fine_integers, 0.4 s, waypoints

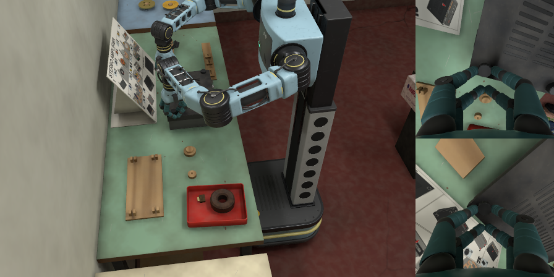R 487 -192 918, 0 0 -100, -77 64 0, 19, tips 18 -18 131, 19 18 131, -19 7 128, -19 -8 128. L 470 49 918, 0 0 -100, -96 -28 0, 19, tips 19 17 131, 19 -18 131, -19 -7 127, -19 7 128. Base. Camera 428 1248 2030, -5 -68 -73, -99 11 -4
48676,-19190,91811,-13385,28419,45,1905,1832,-1770,13110,1857,1755,13101,-1857,724,12771,-1857,-762,12763,47006,4899,91816,25084,-18897,-58,1872,1892,1707,13053,1857,-1785,13087,-1857,-697,12748,-1857,686,12757,0,0,0

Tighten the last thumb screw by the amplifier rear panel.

49256,-20953,91781,3431,31218,49,392,1832,-1168,12910,1857,806,12784,-1857,763,12768,-1857,-814,12817,48877,4206,91834,11362,-29258,63,421,1887,856,12763,1857,-505,12612,-1857,-518,12629,-1857,506,12637,-1,10,1
